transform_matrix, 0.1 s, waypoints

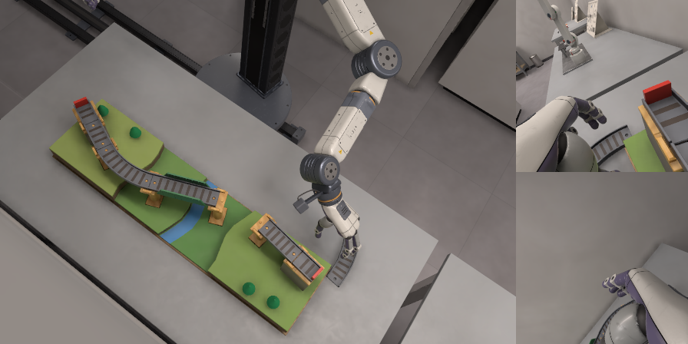R 482 -15 1172, 37 93 -4, 90 -37 -21, 96, tips 15 -12 123, 21 106 124, 4 106 125, -13 107 122, -28 104 102. L 459 753 880, 25 15 -96, 12 -99 -12, 66, tips 15 -6 124, 24 -87 126, 6 -88 125, -10 -40 66, -22 -39 60. Base. Camera 889 782 2033, -34 -24 -91, -70 71 8
right matrix: 0.213 0.905 0.369 0.482 -0.047 -0.367 0.929 -0.015 0.976 -0.215 -0.036 1.172; gripper: 0.096; thumb: 0.015 -0.012 0.123; index: 0.021 0.106 0.124; middle: 0.004 0.106 0.125; ring: -0.013 0.107 0.122; little: -0.028 0.104 0.102
left matrix: 0.962 0.119 0.246 0.459 0.084 -0.985 0.148 0.753 0.260 -0.121 -0.958 0.880; gripper: 0.066; thumb: 0.015 -0.006 0.124; index: 0.024 -0.087 0.126; middle: 0.006 -0.088 0.125; ring: -0.010 -0.040 0.066; little: -0.022 -0.039 0.060
base: 0.000 0.000 0.000

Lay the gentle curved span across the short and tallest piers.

right matrix: 0.213 0.905 0.368 0.482 -0.047 -0.367 0.929 -0.015 0.976 -0.215 -0.035 1.173
left matrix: 0.944 0.231 0.235 0.438 0.208 -0.971 0.119 0.789 0.256 -0.063 -0.965 0.840; index: 0.024 -0.089 0.126; middle: 0.006 -0.087 0.125; little: -0.021 -0.039 0.060
base: 0.000 -0.001 0.000
